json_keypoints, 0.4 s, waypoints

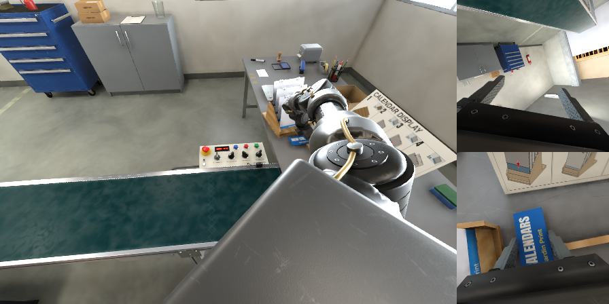R 275 -859 7, -30 -43 -85, -82 57 0, 59. L 586 221 384, 96 15 -22, -2 85 52, 110. Base. Head -46 49. Camera 105 -57 687, 46 -47 -75, -72 -70 0
{"right": {"points": [310.8, -807.0, 108.6, 307.4, -881.5, 6.7, 242.4, -836.7, 6.8]}, "left": {"points": [470.8, 202.9, 410.5, 585.3, 276.9, 417.7, 587.4, 166.0, 350.0]}, "base": [0.0, 0.0, 0.000], "head": [-0.801, 0.850]}

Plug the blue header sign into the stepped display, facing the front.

{"right": {"points": [311.2, -792.7, 177.4, 313.2, -866.1, 76.4, 255.2, -829.0, 71.9]}, "left": {"points": [470.5, 203.2, 410.6, 585.0, 277.1, 417.9, 587.1, 166.2, 350.2]}}
